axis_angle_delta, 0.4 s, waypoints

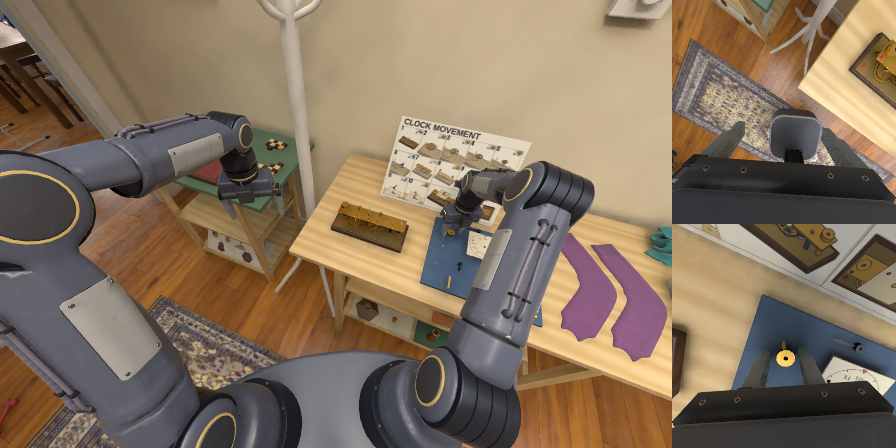R 533 -467 27, 0 -1 -100, -4 -100 1, 40. L 496 142 250, 0 0 -100, 0 -100 0, 110. Base. Camera 50 -11 737, 62 -7 -78, -11 -99 0

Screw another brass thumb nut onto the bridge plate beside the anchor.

right position: 0.0 0.0 0.0; rotation: 0.98 -0.21 0.01 0.4; gripper: 0.0
left position: 0.0 0.1 0.0; rotation: -0.73 -0.68 0.04 0.1
base: 0.0 0.0 0.0
